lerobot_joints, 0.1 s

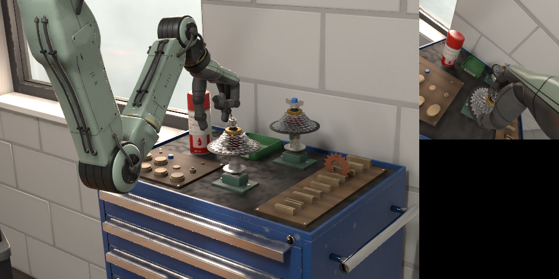R joints -34 10 124 -9 -98 10, 505 269 171, 0 -1 -100, 94 33 0, 36, tips 19 16 148, 20 91 150, 8 53 90, -13 48 79. Torso joints 841. Base. Camera -190 -1109 656, 42 85 -33, 89 -46 -5
{"j1.pos": -33.7, "j2.pos": 10.0, "j3.pos": 123.9, "j4.pos": -8.9, "j5.pos": -98.0, "j6.pos": 10.1, "grip.pos": 31, "thumb_x.pos": 19.3, "thumb_y.pos": 16.5, "thumb_z.pos": 148.2, "index_x.pos": 20.2, "index_y.pos": 91.0, "index_z.pos": 149.8, "middle_x.pos": 7.9, "middle_y.pos": 52.6, "middle_z.pos": 89.8, "ring_x.pos": -13.4, "ring_y.pos": 48.0, "ring_z.pos": 79.3, "t1.pos": 840.8, "forward.pos": 0.0, "left.pos": 0.0, "turn_left.pos": 0.0}

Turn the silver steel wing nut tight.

{"j1.pos": -29.8, "j2.pos": 11.5, "j3.pos": 121.8, "j4.pos": -2.9, "j5.pos": -96.8, "j6.pos": 3.6, "grip.pos": 33, "thumb_x.pos": 20.1, "thumb_y.pos": 16.5, "thumb_z.pos": 148.2, "index_x.pos": 20.2, "index_y.pos": 96.0, "index_z.pos": 149.8, "middle_x.pos": 7.9, "middle_y.pos": 52.6, "middle_z.pos": 89.9, "ring_x.pos": -13.4, "ring_y.pos": 48.3, "ring_z.pos": 78.9, "t1.pos": 840.7, "forward.pos": 0.1, "left.pos": 0.0, "turn_left.pos": 0.0}
